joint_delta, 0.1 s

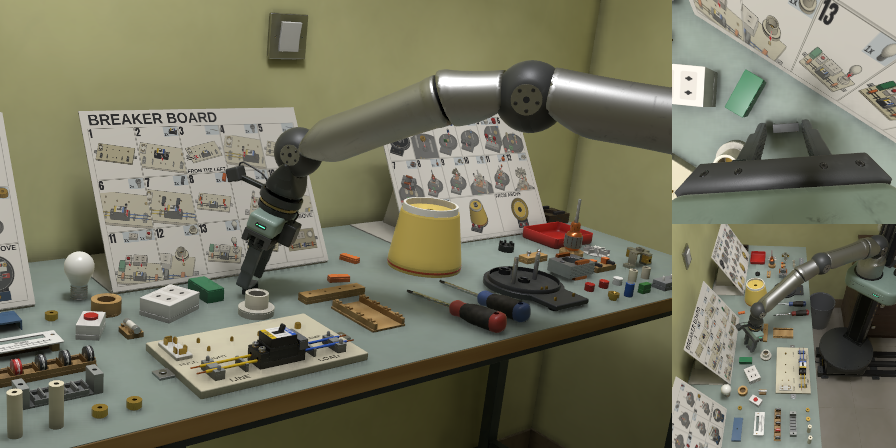R joints 16 79 0 37 1 46 -4, 797 -206 30, 29 -6 -96, -20 -98 0, 50. Torso joints 587. Camera 601 1122 500, 5 -96 -27, -99 -7 9

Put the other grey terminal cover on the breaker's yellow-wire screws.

R500510498487500503505500
